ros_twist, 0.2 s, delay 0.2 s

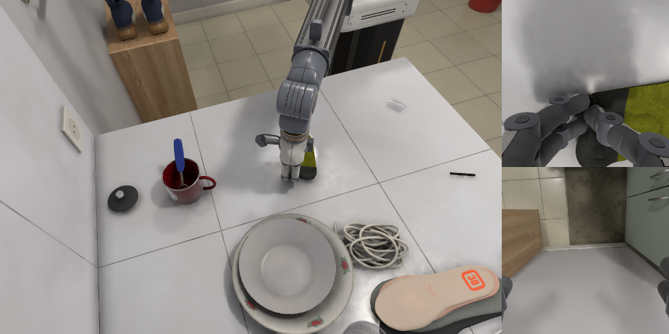R 668 46 257, 0 0 -100, 0 100 0, 126, tips 0 -75 146, 12 74 147, -12 74 147. L 415 662 22, 0 0 -100, -47 -88 0, 0, tips 0 8 146, 12 -5 148, -12 -5 147. Camera 599 1068 696, -12 -56 -82, -96 29 -6

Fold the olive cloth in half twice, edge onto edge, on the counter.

right_twist: {linear: {x: 0.000, y: 0.000, z: 0.000}, angular: {x: 0.00, y: 0.00, z: 0.00}}
right_gripper: {position: 0.126}
right_thumb: {thumb_x: 0.000, thumb_y: 0.000, thumb_z: 0.000}
right_index: {index_x: 0.000, index_y: 0.000, index_z: 0.000}
right_middle: {middle_x: 0.000, middle_y: 0.000, middle_z: 0.000}
left_twist: {linear: {x: 0.000, y: 0.000, z: 0.000}, angular: {x: 0.00, y: 0.00, z: 0.00}}
left_gripper: {position: 0.020}
left_thumb: {thumb_x: 0.000, thumb_y: 0.120, thumb_z: 0.025}
left_index: {index_x: 0.000, index_y: -0.116, index_z: 0.020}
left_middle: {middle_x: 0.000, middle_y: -0.116, middle_z: 0.020}
